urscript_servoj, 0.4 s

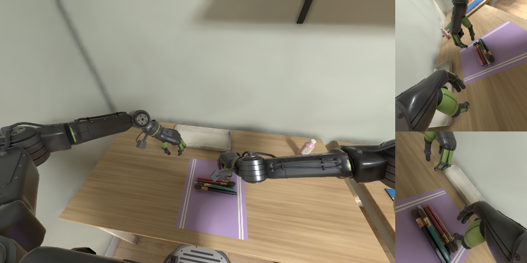R joints 83 33 -114 119 31 -60 85, 421 -50 872, 0 0 -100, 92 39 0, 31, tips 15 24 124, 24 70 125, 6 70 125, -10 41 63, -22 40 57. L joints 73 51 -92 91 108 -47 -49, 481 179 879, -1 -1 -100, -24 97 -1, 32, tips 15 -23 125, 24 -70 126, 7 -70 125, -10 -40 66, -21 -39 60. Torso joints 461. Base. Camera 103 13 1431, 68 10 -72, 15 -99 0
servoj([1.4527, 0.5780, -1.9862, 2.0758, 0.5378, -1.0473, 1.4860]) # right
rq_move(172) # right
set_thumb([0.015, 0.024, 0.124]) # right
set_index([0.024, 0.070, 0.125]) # right
set_middle([0.006, 0.070, 0.125]) # right
set_ring([-0.010, 0.041, 0.063]) # right
set_little([-0.022, 0.040, 0.057]) # right
servoj([1.2765, 0.8968, -1.6117, 1.5843, 1.8819, -0.8151, -0.8632]) # left
rq_move(171) # left
set_thumb([0.015, -0.023, 0.125]) # left
set_index([0.024, -0.070, 0.126]) # left
set_middle([0.007, -0.070, 0.125]) # left
set_ring([-0.010, -0.040, 0.066]) # left
set_little([-0.021, -0.039, 0.060]) # left
set_torso([0.461])
set_base([0.000, 0.000, 0.0000])

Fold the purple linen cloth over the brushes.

servoj([1.5730, 0.6516, -2.1066, 1.9943, 0.6668, -0.6823, 1.1444]) # right
set_middle([0.006, 0.071, 0.125]) # right
set_ring([-0.010, 0.041, 0.065]) # right
set_little([-0.022, 0.040, 0.059]) # right
servoj([1.2794, 0.8232, -1.6132, 1.5620, 1.8714, -0.8263, -0.8633]) # left
set_index([0.024, -0.071, 0.126]) # left
set_base([0.000, 0.000, 0.0003])
